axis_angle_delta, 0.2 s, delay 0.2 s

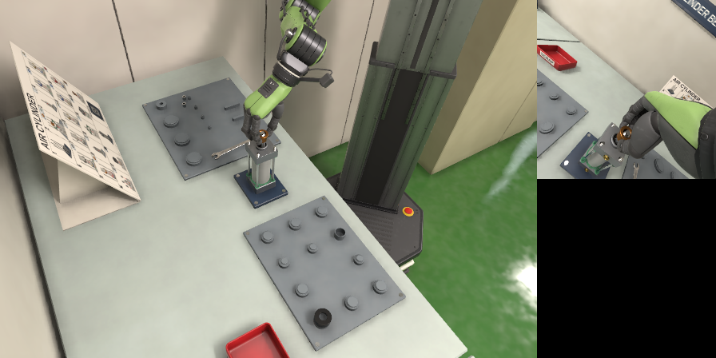R 432 -344 182, 4 -5 -100, 77 -63 6, 17, tips 15 30 124, 23 61 125, 7 61 125, -10 41 61. Base. Camera 1123 -170 881, -62 -14 -77, -26 97 3

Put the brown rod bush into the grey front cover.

position: 0.1 0.1 -1.4; rotation: -0.03 0.00 1.00 1.7; gripper: 0.1; thumb: 0.0 0.3 -0.1; index: 0.0 -0.1 0.0; middle: -0.1 -0.2 0.0; ring: 0.0 0.0 0.0
base: 0.0 0.0 0.0
